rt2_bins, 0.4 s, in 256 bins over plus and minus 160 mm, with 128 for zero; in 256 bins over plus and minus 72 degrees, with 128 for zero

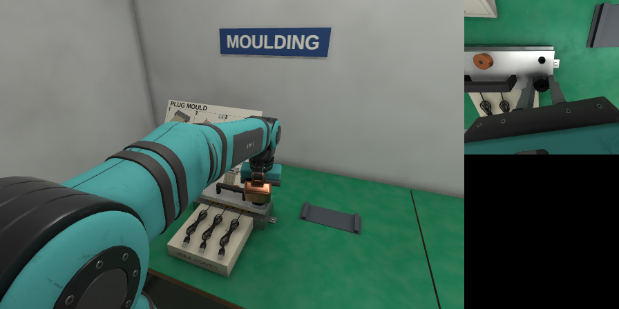R 476 -140 882, 0 -1 -100, -12 -99 1, 28. Base. Camera -141 -118 1382, 87 8 -48, 8 -100 -3

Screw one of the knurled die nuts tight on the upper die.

0 128 128 128 129 128 128 163 128 128 128
